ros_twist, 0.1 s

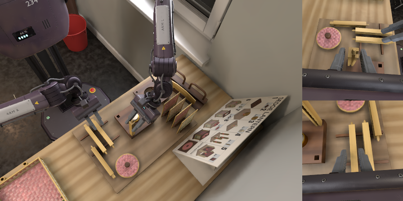R 430 5 74, 66 1 -76, 2 -100 0, 25. L 544 102 145, 0 -70 -71, -100 0 0, 32. Base. Camera 786 -75 943, -31 34 -89, 64 76 7

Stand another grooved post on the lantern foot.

right_twist: {linear: {x: 0.026, y: -0.004, z: -0.082}, angular: {x: 0.00, y: 0.00, z: 0.00}}
right_gripper: {position: 0.025}
left_twist: {linear: {x: 0.000, y: 0.000, z: 0.000}, angular: {x: 0.00, y: 0.00, z: 0.00}}
left_gripper: {position: 0.032}
cmd_vel: {linear: {x: 0.000, y: 0.000}, angular: {z: 0.00}}
